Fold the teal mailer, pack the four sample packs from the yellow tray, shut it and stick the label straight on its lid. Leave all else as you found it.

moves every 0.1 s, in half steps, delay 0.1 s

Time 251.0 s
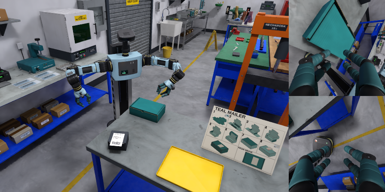C530 R389694553520597513419524447034t519475631i519525631m481525632r481475631e353658616 L538691590434574487427433486030t519523631i519477631m481477631r481524632e572660675

B501480523
B501471531
B502464539
B502458545
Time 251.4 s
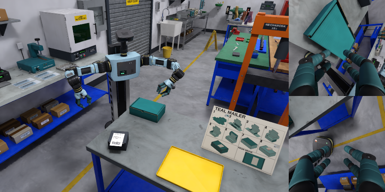C530 R392694544519597515423524441034t519475631i519525631m481525632r481475631e351658601 L538691593435574482428433481030t519523631i519477631m481477631r481524632e563660680

B503453552
B504447558
B504443563
B504440566
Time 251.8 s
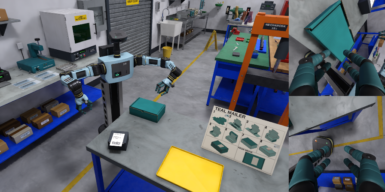C530 R400694526516597517433524429034t519475631i519525631m481525632r481475631e350658574 L536691597439574472432433469030t519523631i519477631m481477631r481524632e546660688

B505437569
B506435571
B506434573
B505434572
